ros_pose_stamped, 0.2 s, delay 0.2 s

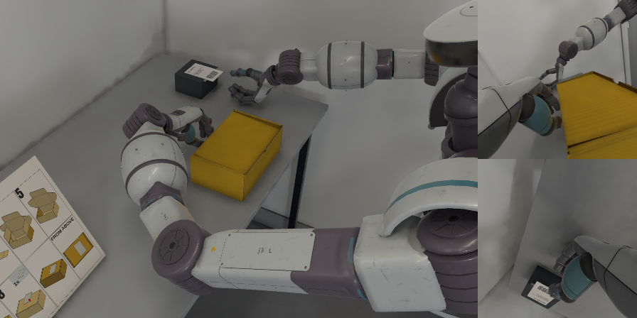R 814 -603 878, 99 -9 -10, -10 0 -100, 31, tips 22 32 154, 29 83 154, 6 84 155. L 744 -254 880, -22 -34 -91, -9 94 -33, 15, tips 20 -54 150, 30 -89 155, 6 -90 155. Base. Camera 156 753 1810, 32 -69 -65, -89 -45 4
right_pose: {position: {x: 0.8136, y: -0.6030, z: 0.8778}, orientation: {x: -0.500, y: 0.546, z: -0.499, w: 0.451}}
right_gripper: {position: 0.0314}
right_thumb: {thumb_x: 0.0217, thumb_y: 0.0318, thumb_z: 0.1537}
right_index: {index_x: 0.0295, index_y: 0.0833, index_z: 0.1544}
right_middle: {middle_x: 0.0056, middle_y: 0.0838, middle_z: 0.1545}
left_pose: {position: {x: 0.7444, y: -0.2542, z: 0.8803}, orientation: {x: 0.024, y: -0.978, z: 0.171, w: 0.117}}
left_gripper: {position: 0.0153}
left_thumb: {thumb_x: 0.0203, thumb_y: -0.0539, thumb_z: 0.1505}
left_index: {index_x: 0.0296, index_y: -0.0895, index_z: 0.1549}
left_middle: {middle_x: 0.0058, middle_y: -0.0898, middle_z: 0.1547}
base: {forward: 0.0000, left: 0.0000, turn_left: 0.000}

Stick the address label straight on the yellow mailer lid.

right_pose: {position: {x: 0.8449, y: -0.6013, z: 0.8781}, orientation: {x: -0.499, y: 0.547, z: -0.499, w: 0.451}}
right_gripper: {position: 0.0309}
right_thumb: {thumb_x: 0.0217, thumb_y: 0.0319, thumb_z: 0.1537}
right_index: {index_x: 0.0293, index_y: 0.0839, index_z: 0.1549}
right_middle: {middle_x: 0.0064, middle_y: 0.0833, middle_z: 0.1545}
left_pose: {position: {x: 0.7445, y: -0.2542, z: 0.8802}, orientation: {x: 0.024, y: -0.978, z: 0.171, w: 0.117}}
left_thumb: {thumb_x: 0.0199, thumb_y: -0.0539, thumb_z: 0.1504}
left_index: {index_x: 0.0294, index_y: -0.0902, index_z: 0.1550}
left_middle: {middle_x: 0.0059, middle_y: -0.0891, middle_z: 0.1546}
base: {forward: 0.0002, left: 0.0001, turn_left: 0.000}
